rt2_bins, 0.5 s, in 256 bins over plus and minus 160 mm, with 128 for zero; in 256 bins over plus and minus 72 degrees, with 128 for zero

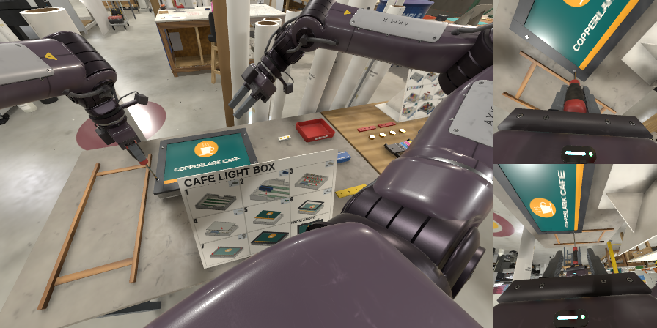R 510 -248 1186, 16 69 -71, -97 23 0, 47. L 592 58 1088, 1 0 -100, -97 -23 -1, 29. Base. Head -32 50. Camera 121 -43 1461, 54 -34 -77, -53 -85 0

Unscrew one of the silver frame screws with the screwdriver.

0 128 128 128 128 128 128 147 128 128 127 128 128 156 254 128 128 128 128 128
